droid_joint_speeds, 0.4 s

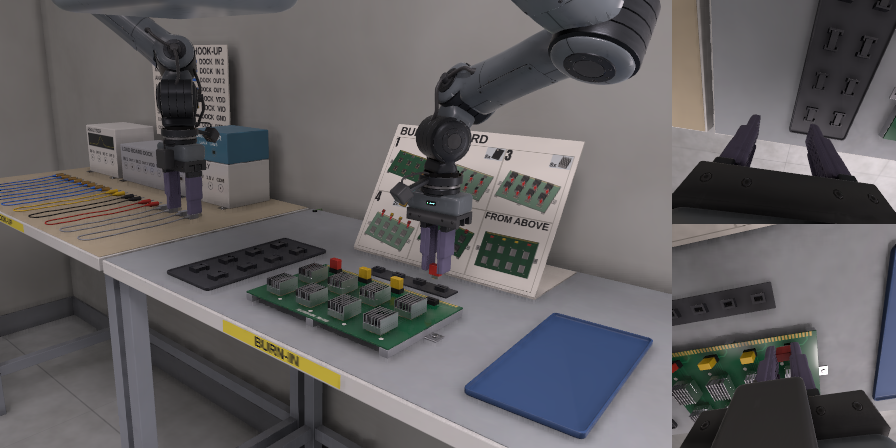R joints 56 28 -89 92 -74 -30 148, 399 -120 79, 0 0 -100, 1 -100 0, 19. L joints 76 80 -122 126 -51 -27 -53, 240 371 123, 0 0 -100, 0 -100 0, 60. Torso joints 629. Base. Camera -408 -631 403, 71 65 -26, 68 -74 1

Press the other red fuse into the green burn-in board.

[-0.09, 0.05, -0.03, 0.03, 0.09, -0.07, -0.01, 1.00, 0.00, 0.00, 0.00, 0.00, 0.00, 0.00, 0.00, 0.36, 0.001, 0.000, 0.000, 0.000]
